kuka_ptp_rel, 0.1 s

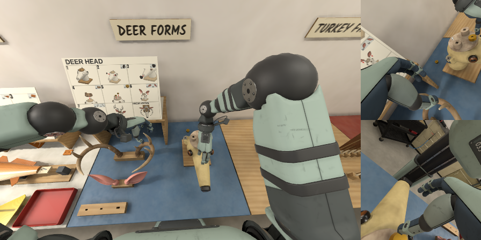R joints 137 -10 -2 102 -44 -65 -131, 371 -124 252, 0 0 -100, -98 20 0, 69, tips 13 -2 105, 20 78 105, 5 81 105, -8 34 55. L joints 148 52 50 134 40 -6 -25, 411 118 352, -11 -23 -97, -90 43 0, 41, tips 13 -13 105, 20 -66 105, 5 -66 105, -8 -34 55. Torso joints 839. Base. Head -3 48. Camera 132 -3 750, 66 -4 -75, -5 -100 0

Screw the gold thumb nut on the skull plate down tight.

R: PTP_REL {A1 -1.19, A2 -0.26, A3 0.14, A4 -2.81, A5 -0.41, A6 -2.09, A7 -0.88}
R: GRIP(51.0)
R: SET_thumb({thumb_x -0.2, thumb_y 3.5, thumb_z 0.1})
R: SET_index({index_x 0.0, index_y -3.2, index_z -0.1})
R: SET_middle({middle_x 0.0, middle_y -3.3, middle_z 0.0})
